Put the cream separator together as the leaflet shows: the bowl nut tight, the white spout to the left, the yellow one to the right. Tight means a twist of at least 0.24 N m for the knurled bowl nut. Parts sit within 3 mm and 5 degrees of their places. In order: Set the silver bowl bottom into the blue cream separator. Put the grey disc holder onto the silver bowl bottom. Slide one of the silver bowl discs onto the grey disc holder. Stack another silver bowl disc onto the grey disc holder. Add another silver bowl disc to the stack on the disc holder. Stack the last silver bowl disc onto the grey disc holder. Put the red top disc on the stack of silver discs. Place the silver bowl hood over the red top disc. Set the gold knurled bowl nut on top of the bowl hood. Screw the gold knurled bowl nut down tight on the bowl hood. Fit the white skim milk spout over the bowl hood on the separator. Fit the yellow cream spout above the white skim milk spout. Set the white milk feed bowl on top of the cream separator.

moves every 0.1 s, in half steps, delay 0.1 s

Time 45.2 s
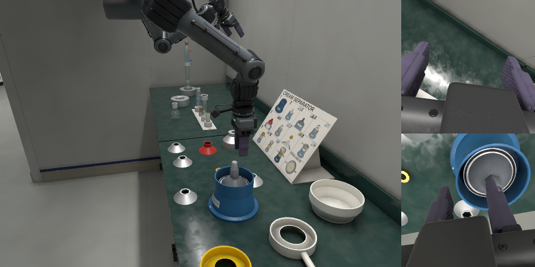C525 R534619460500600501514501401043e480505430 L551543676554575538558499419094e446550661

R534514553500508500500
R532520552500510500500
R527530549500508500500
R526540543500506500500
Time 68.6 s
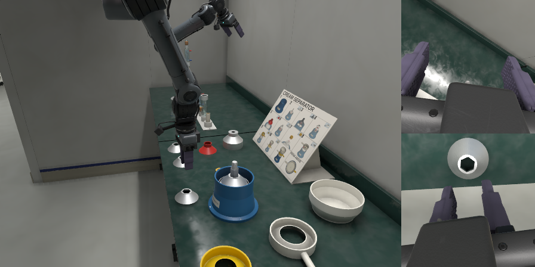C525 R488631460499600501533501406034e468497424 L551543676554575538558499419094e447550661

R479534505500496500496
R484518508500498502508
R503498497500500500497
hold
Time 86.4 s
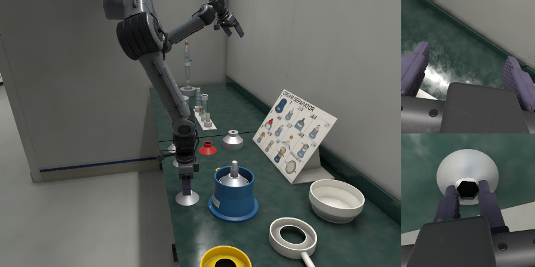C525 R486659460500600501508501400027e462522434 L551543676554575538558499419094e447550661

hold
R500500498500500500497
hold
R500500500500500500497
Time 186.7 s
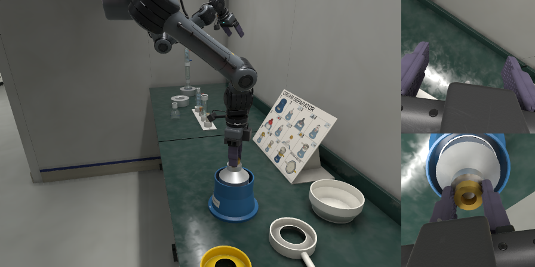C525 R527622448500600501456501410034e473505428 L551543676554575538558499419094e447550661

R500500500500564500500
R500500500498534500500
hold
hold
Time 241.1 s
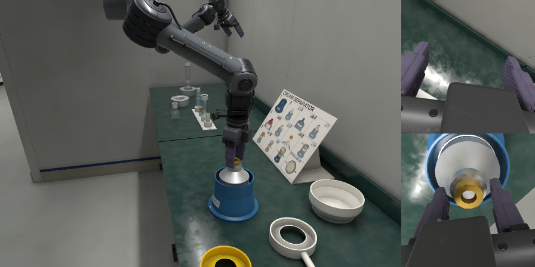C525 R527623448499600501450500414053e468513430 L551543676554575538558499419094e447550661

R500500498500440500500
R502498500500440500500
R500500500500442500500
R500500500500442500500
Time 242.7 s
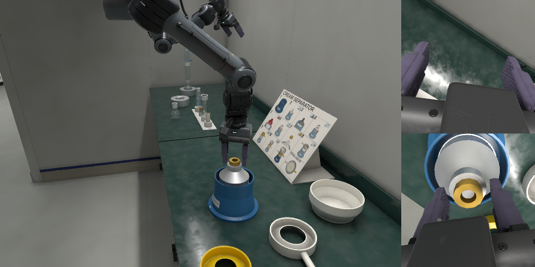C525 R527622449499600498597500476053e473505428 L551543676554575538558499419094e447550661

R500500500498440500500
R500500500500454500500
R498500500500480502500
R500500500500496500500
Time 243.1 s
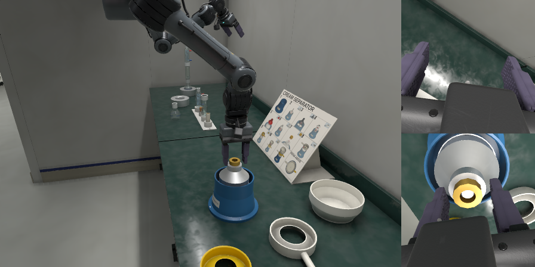C525 R527623449500600498598500518053e474504428 L551543676554575538558499419094e447550661

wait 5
R500500500500500500496
hold
hold
hold
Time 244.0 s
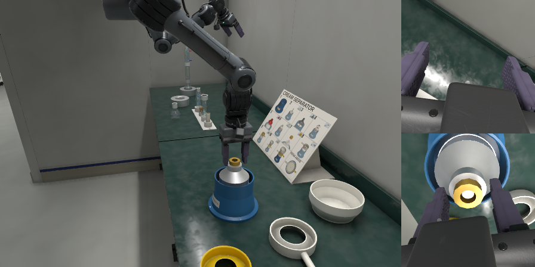C525 R527623449500600498598500520053e474504428 L551543676554575538558499419094e447550661

hold
R500500500500500500496
hold
R500500500500500500496
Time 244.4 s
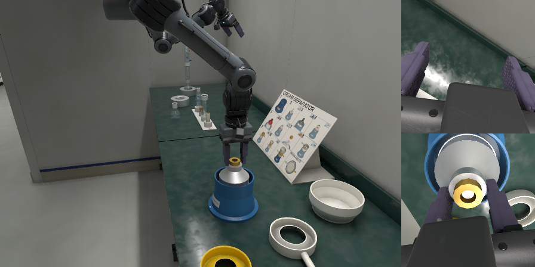C525 R527623449500600498598500520045e474504428 L551543676554575538558499419094e447550661

hold
R500500500500500500496
hold
R500500500500500500496
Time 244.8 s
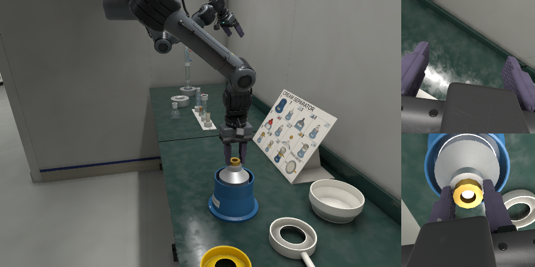C525 R527623449500600498598500520037e474504428 L551543676554575538558499419094e447550661

hold
R500500500500500500496
hold
R500500500500500500496
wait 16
R500500500500518500500
R500500500500550500500
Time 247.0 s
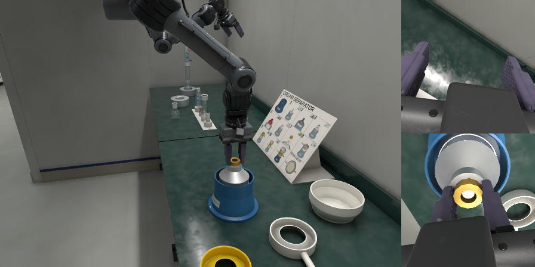C525 R527623449500600498598501520034e474504428 L551543676554575538558499419094e447550661

R500500500500570500500
R500500500500576500500
R500500500500578500500
R500500500500578500500
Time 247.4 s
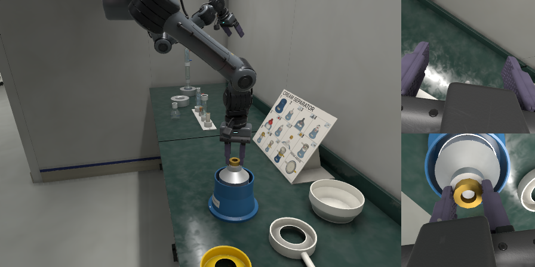C525 R527623449499600498596501473034e473505428 L551543676554575538558499419094e447550661

R500500500500576498500
R500500502500578498500
R500500502500578500500
R500500500500576500500
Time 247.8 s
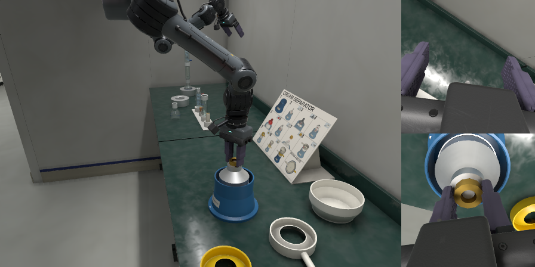C525 R527623448498600499564500423034e472507428 L551543676554575538558499419094e447550661

R500500500500576498500
R500500500500578498500
R500500502500578500500
R500500502500578500500
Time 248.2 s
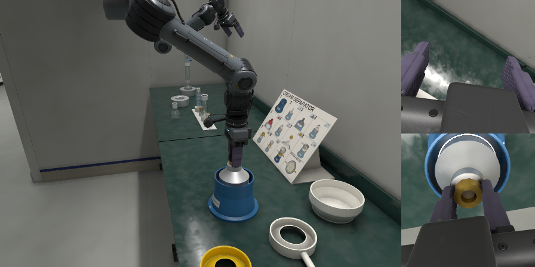C525 R527623448498600500510500401034e470510429 L551543676554575538558499419094e447550661

R500500500500576498500
R500500500500576498500
R502500500500578500500
R502500500500578500500
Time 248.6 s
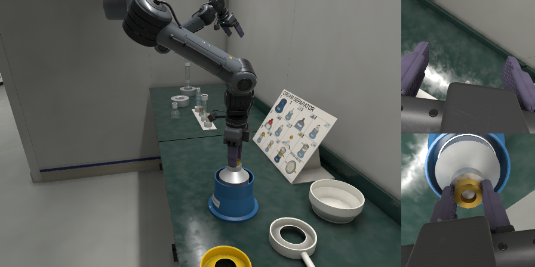C525 R526623448499600501453500412034e468513430 L551543676554575538558499419094e447550661

R500500500500578498500
R500500500500576498500
R502500501500576500500
R502500500500560500500
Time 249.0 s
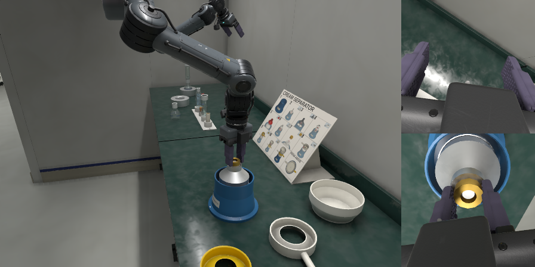C525 R526623448500600501411500454034e465517431 L551543676554575538558499419094e447550661

R500500500500528500500
hold
hold
R500500500500500500519
hold
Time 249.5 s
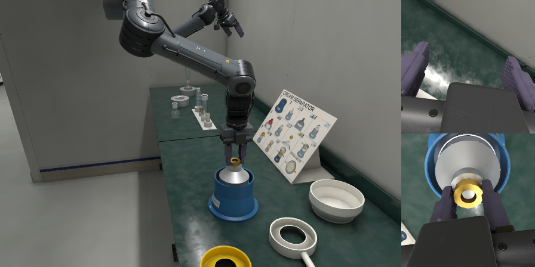C525 R526623448500600501402500480034e464519432 L551543676554575538558499419094e447550661

hold
hold
hold
hold
hold
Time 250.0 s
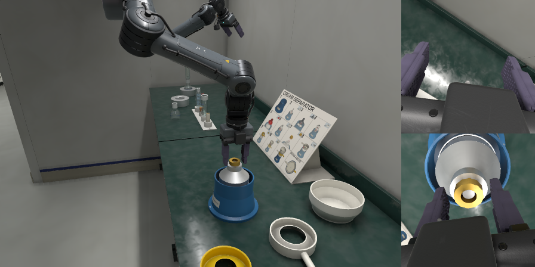C525 R526623448500600501402500480053e464519432 L551543676554575538558499419094e447550661

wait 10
R500500500500486500500
R500500500500462500500
R500500500500446500500
R500500500500440500500
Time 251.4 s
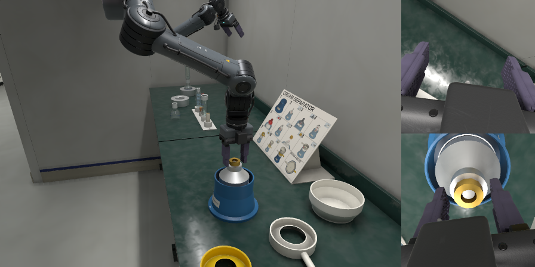C525 R526623448500600501408500461053e464518432 L551543676554575538558499419094e447550661

R500500500500440500500
R500500500500440500500
R500498500500440502500
R500500500500440502500
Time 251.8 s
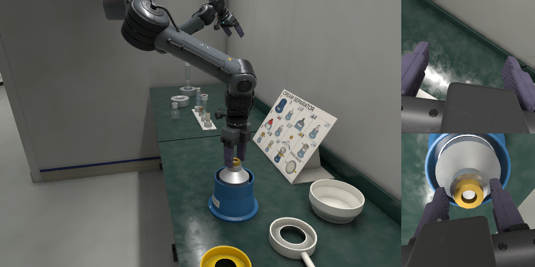C525 R526623448499600501435500424053e466515431 L551543676554575538558499419094e447550661

R500500498500440500500
R500500498500440500500
R500500500500440500500
R500500500500442500500
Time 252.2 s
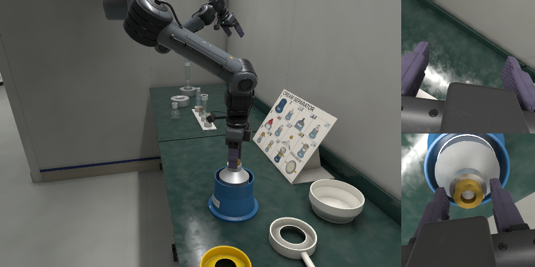C525 R527623448498600500477500403053e469512430 L551543676554575538558499419094e447550661

R500500500500440500500
R500500500500440500500
R500500500500440500500
R500498500500440500500
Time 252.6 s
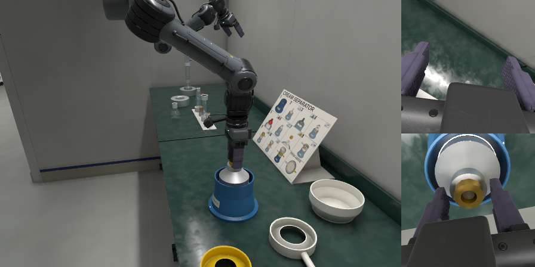C525 R527623448498600499529500404053e470510429 L551543676554575538558499419094e447550661

R500500500500442502500
R500500500500442502500
R500500500500440500500
R500500500500440500500
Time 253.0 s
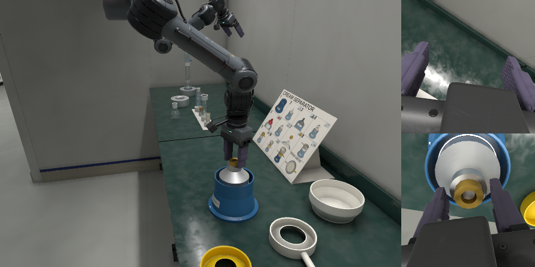C525 R527623448498600499568500427053e472508429 L551543676554575538558499419094e447550661

R500500500500440500500
R500500500500440500500
R498500500500440500500
R500500500500440500500
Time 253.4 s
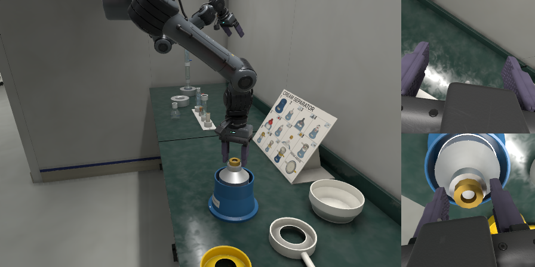C525 R527623449499600498592501460053e473506428 L551543676554575538558499419094e447550661

R502500500500440500500
R500500500500440500500
R500500500500442500500
R500500500500456500500
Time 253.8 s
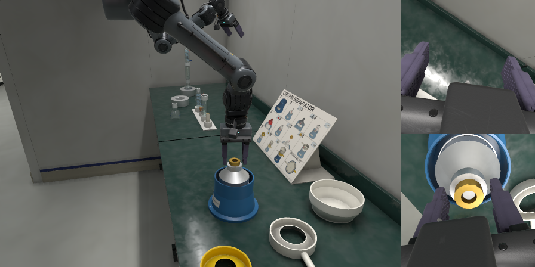C525 R527623449500600498599501511053e474504428 L551543676554575538558499419094e447550661

R500500502500478500500
hold
R500500500
hold
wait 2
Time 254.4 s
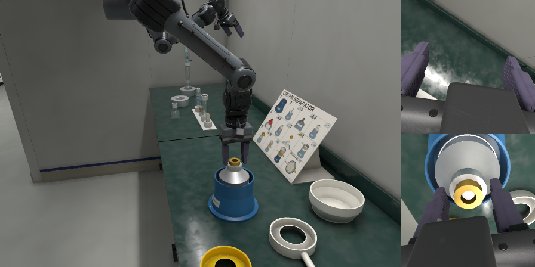C525 R527623449500600498598501521053e474504428 L551543676554575538558499419094e447550661

hold
R500500500500500500496
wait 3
R500500500500500500496
hold
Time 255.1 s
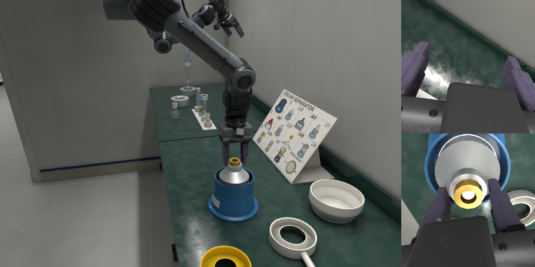C525 R527623449500600498598501521045e474504428 L551543676554575538558499419094e447550661

R500500500500500500496
hold
R500500500500500500496
hold
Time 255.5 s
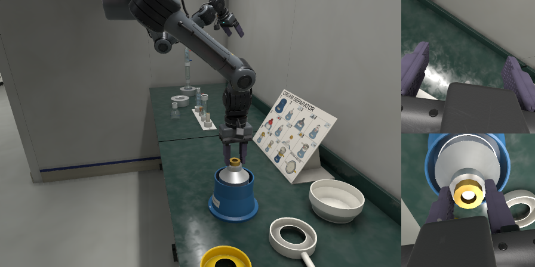C525 R527623449500600498598501521037e474504428 L551543676554575538558499419094e447550661

R500500500500500500496
hold
R500500500500500500496
hold
R500500500500500500496
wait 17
R500500500500518500500
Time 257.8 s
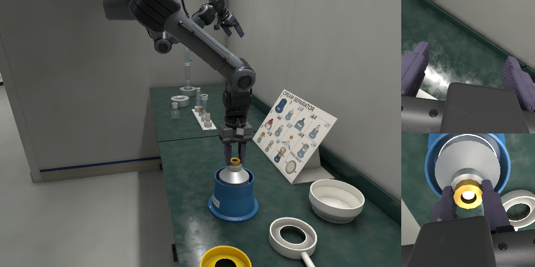C525 R527623449500600498598501521034e474504428 L551543676554575538558499419094e447550661

R500500500500550500500
R500500500500572500500
R500500500500578500500
R500500500500576500500
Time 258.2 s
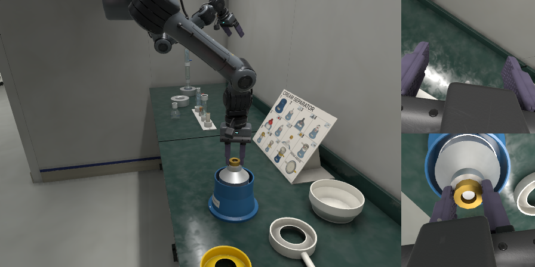C525 R527623449499600498598501480034e473505428 L551543676554575538558499419094e447550661

R500500500500576500500
R500500500500578500500
R500500500500578498500
R500500500500576498500
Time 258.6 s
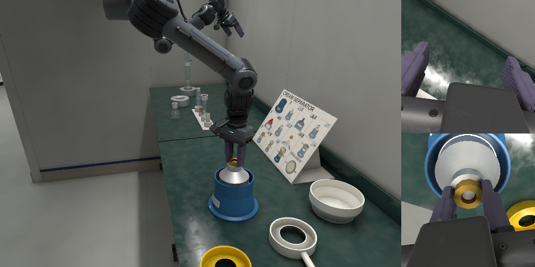C525 R527623448498600499570501428034e472508429 L551543676554575538558499419094e447550661

R500500500500576500500
R500500500500578500500
R500500500500578498500
R500500500500578498500
